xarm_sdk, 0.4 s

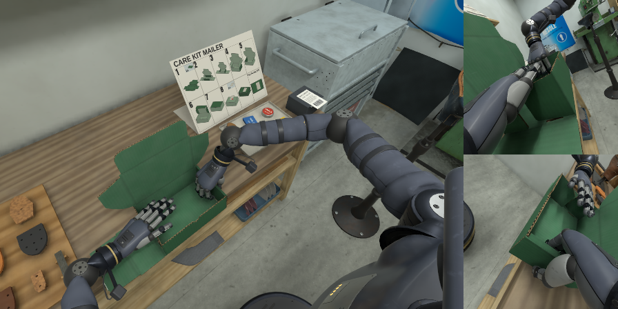R 536 -96 838, -1 -8 -100, 3 100 -8, 6, tips 16 37 123, 21 57 125, 4 58 124, -13 62 121, -28 63 109. L 540 112 835, -4 -60 -80, -19 79 -58, 30, tips 56 -104 75, 27 -143 97, 4 -153 102, -17 -145 98, -40 -123 86. Base. Camera 205 178 1578, 44 -46 -78, -69 -72 4
right.set_servo_cartesian([536.0, -95.6, 837.8, -175.5, -0.7, 178.2])
right.set_gripper_position(50)
right.move_thumb(15.8, 37.0, 123.4)
right.move_index(20.7, 57.2, 124.8)
right.move_middle(3.8, 58.1, 124.2)
right.move_ring(-12.7, 62.3, 120.7)
right.move_little(-27.5, 63.0, 109.1)
left.set_servo_cartesian([540.3, 111.9, 834.7, -143.9, -8.4, -172.2])
left.set_gripper_position(262)
left.move_thumb(56.4, -103.6, 74.5)
left.move_index(26.8, -143.4, 96.9)
left.move_middle(4.1, -152.9, 102.4)
left.move_ring(-17.4, -144.9, 97.7)
left.move_little(-39.8, -122.7, 85.8)
base.move(0.0, 0.0, 0.0)

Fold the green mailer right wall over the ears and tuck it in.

right.set_servo_cartesian([536.8, -94.8, 836.7, -175.4, -0.8, 178.2])
right.set_gripper_position(0)
right.move_thumb(16.8, 47.6, 119.4)
right.move_index(20.3, 54.0, 123.7)
right.move_middle(3.9, 57.3, 123.7)
right.move_ring(-12.7, 62.2, 120.6)
right.move_little(-27.6, 62.9, 109.1)
left.set_servo_cartesian([538.0, 114.6, 829.9, -144.0, -10.7, -172.2])
left.set_gripper_position(268)
left.move_thumb(57.3, -103.2, 75.0)
left.move_index(26.9, -143.5, 96.9)
left.move_middle(4.0, -153.0, 102.2)
left.move_ring(-17.4, -145.0, 97.5)
left.move_little(-39.9, -122.0, 86.7)
